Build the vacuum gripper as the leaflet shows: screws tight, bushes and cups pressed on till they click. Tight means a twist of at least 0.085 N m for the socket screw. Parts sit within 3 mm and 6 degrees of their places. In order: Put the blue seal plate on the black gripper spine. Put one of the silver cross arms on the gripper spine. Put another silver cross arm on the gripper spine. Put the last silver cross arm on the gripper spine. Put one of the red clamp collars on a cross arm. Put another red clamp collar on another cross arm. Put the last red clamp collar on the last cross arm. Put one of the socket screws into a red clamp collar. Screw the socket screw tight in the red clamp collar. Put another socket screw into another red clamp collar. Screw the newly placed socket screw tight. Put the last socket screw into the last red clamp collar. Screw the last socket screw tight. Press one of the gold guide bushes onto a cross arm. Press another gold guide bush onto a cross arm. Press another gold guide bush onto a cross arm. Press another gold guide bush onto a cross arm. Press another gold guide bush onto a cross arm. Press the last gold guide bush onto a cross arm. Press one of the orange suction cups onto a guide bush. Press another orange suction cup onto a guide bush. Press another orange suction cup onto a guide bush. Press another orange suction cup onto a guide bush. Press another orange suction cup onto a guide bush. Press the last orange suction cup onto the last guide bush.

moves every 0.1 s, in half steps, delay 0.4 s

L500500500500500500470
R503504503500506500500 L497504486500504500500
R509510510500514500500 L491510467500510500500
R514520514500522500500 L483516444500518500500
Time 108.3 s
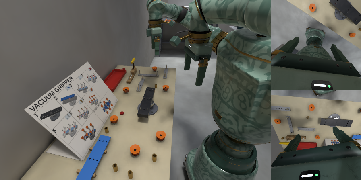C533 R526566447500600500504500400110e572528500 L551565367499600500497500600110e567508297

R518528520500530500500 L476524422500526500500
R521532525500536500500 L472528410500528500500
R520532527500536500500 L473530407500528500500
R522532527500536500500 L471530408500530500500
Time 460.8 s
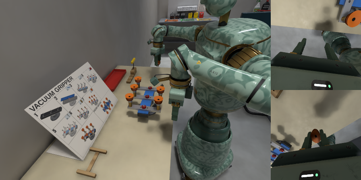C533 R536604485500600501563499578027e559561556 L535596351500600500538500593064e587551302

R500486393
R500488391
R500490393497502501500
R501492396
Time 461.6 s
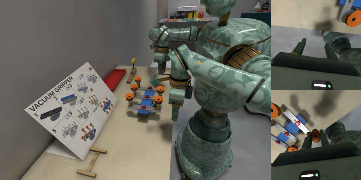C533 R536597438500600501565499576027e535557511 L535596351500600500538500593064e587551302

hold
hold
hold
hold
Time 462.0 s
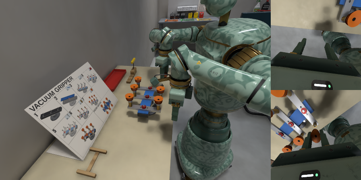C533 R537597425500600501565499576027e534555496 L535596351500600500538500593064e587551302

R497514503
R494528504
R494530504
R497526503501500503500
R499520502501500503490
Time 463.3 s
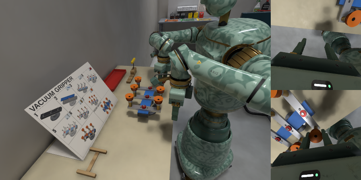C533 R535606426499600501565500576038e534561497 L535596351500600500538500593064e587551301

hold
R500506500498500499500
R501512498
R501516498
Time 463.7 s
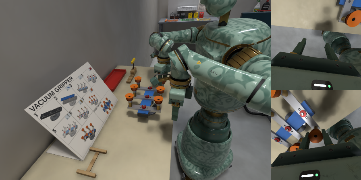C533 R535606426499600501566500576040e534561497 L535596351500600500538500593064e587551301

R501520498
R501522498
hold
hold
R501516498
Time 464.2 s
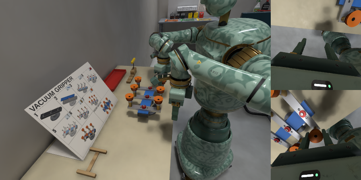C533 R535607426500600501566500575041e534562497 L535595351500600500538500593064e587551302

R501508498
R501502498
R501496498
R501494498
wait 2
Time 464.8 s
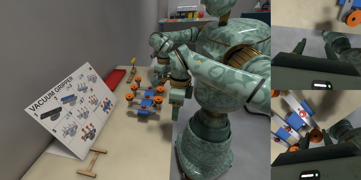C533 R535607426500600501566500575041e534562498 L535596351500600500538500593064e587551301

R501494498497500503523
hold
hold
hold
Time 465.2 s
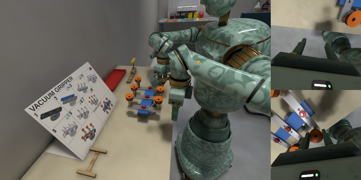C533 R535607426500600502566498575041e534562497 L535596351500600500538500593064e587551301

R502488501e501500498
R502466501
R502450511
R504440529
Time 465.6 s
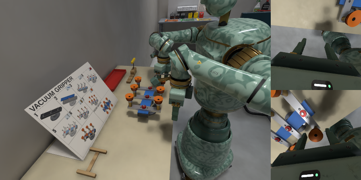C533 R535606426499600500566500575064e534561497 L535596351500600500538500593064e587551301

R506448558
R511464585
R511480602
R511490607
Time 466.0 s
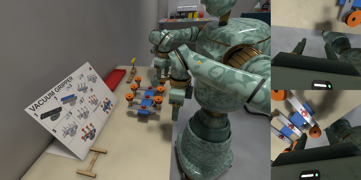C533 R535598428499600500566500575064e534558498 L535596351500600500538500593064e587551301

R511496607
R510498609e541508601
R512500609
R513504607
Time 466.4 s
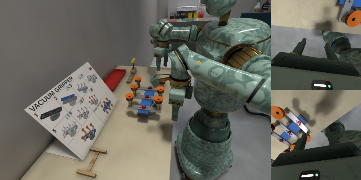C533 R537591447499600500566501576064e536553515 L535596351500600500538500593064e587551301

R513506607
R510506609
R510508609501500498500
R511508607
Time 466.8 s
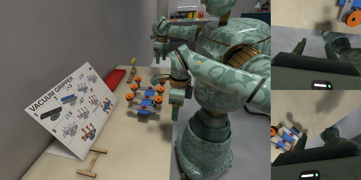C533 R539591470499600499565501576064e545554538 L535596351500600500538500593064e587551301

R511510607
R511510607
R511510607
R511512607
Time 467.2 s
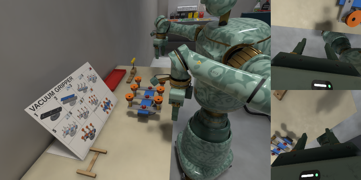C533 R541592494499600499565501576064e563555559 L535596351500600500538500593064e587551301

R510510592
R509508567
R504506540
R502502518
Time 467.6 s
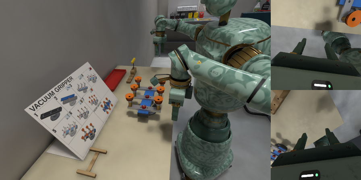C533 R543594518499600499565501576064e586556571 L535596351500600500538500593064e587551301

R500500504501500498500
hold
hold
hold
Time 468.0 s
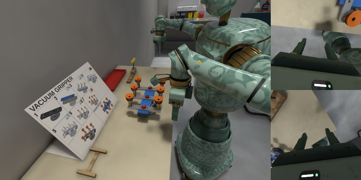C533 R544596530499600499565501576064e600557575 L535596351500600500538500593064e587551301

hold
hold
hold
hold
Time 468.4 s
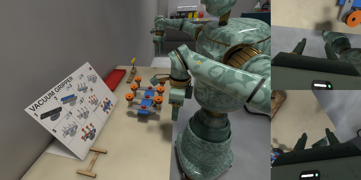C533 R544596530500600499565500576064e600557575 L535596351500600500538500593064e587551301

hold
hold
hold
hold
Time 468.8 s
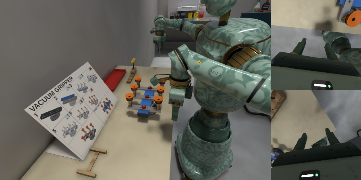C533 R544596530500600500566500576064e600557575 L535596351500600500538500593064e587551301

hold
hold
hold
hold
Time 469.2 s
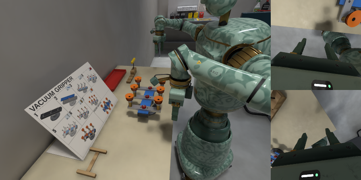C533 R544596530500600500566500576064e600557575 L535596351500600500538500593064e587551301

done
